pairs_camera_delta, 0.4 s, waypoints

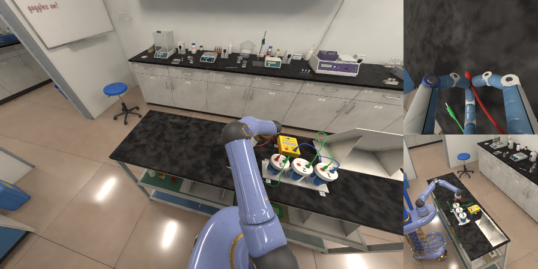R 215 79 842, -55 44 71, 79 55 27, 7, tips 0 -10 131, 11 5 132, -11 5 132. Base. Head 15 47. Camera 704, 0 -68 -73

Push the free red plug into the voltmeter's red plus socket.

position x=+3 y=-4 z=-4 rotation rx=-0.6 ry=+0.3 rz=-0.4 grip=-7 thumb thumb_x=+0 thumb_y=+4 thumb_z=-2 index index_x=-10 index_y=-3 index_z=-7 middle middle_x=+10 middle_y=-4 middle_z=-7 | head pan=-0.1 tilt=+0.0
